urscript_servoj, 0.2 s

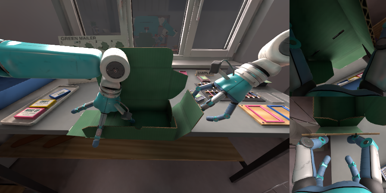R joints 28 51 -35 111 79 -72 93, 400 -186 828, 3 56 -83, 68 -62 -39, 57, tips 0 -35 123, 35 0 123, 0 35 123, -35 0 123. L joints 61 26 -74 91 59 -103 80, 407 148 767, -1 35 -94, -100 -7 -1, 126, tips 0 102 103, 103 0 101, 0 -101 104, -99 0 106. Torso joints 432. Base. Head 0 35. Camera 164 0 1042, 82 0 -57, 0 -100 0
servoj([0.4929, 0.8820, -0.6056, 1.9435, 1.3861, -1.2589, 1.6256]) # right
rq_move(140) # right
set_thumb([0.000, -0.035, 0.123]) # right
set_index([0.035, 0.000, 0.123]) # right
set_middle([0.000, 0.035, 0.123]) # right
set_ring([-0.035, 0.000, 0.123]) # right
servoj([1.0565, 0.4556, -1.2995, 1.5901, 1.0314, -1.7942, 1.3960]) # left
rq_move(0) # left
set_thumb([0.000, 0.102, 0.103]) # left
set_index([0.103, 0.000, 0.101]) # left
set_middle([0.000, -0.101, 0.104]) # left
set_ring([-0.099, 0.000, 0.106]) # left
set_torso([0.432])
set_base([0.000, 0.000, 0.0000])
set_head([-0.0009, 0.6106])

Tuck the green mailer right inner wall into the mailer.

servoj([0.5638, 0.8029, -0.6476, 1.9439, 1.3476, -1.2833, 1.7152]) # right
rq_move(127) # right
set_thumb([0.000, -0.037, 0.123]) # right
set_index([0.044, 0.000, 0.123]) # right
set_middle([0.000, 0.038, 0.123]) # right
set_ring([-0.038, 0.000, 0.123]) # right
servoj([1.0595, 0.4327, -1.3194, 1.5572, 1.0306, -1.8004, 1.3793]) # left
set_thumb([0.000, 0.100, 0.106]) # left
set_index([0.100, 0.000, 0.105]) # left
set_middle([0.000, -0.098, 0.108]) # left
set_ring([-0.096, 0.000, 0.108]) # left
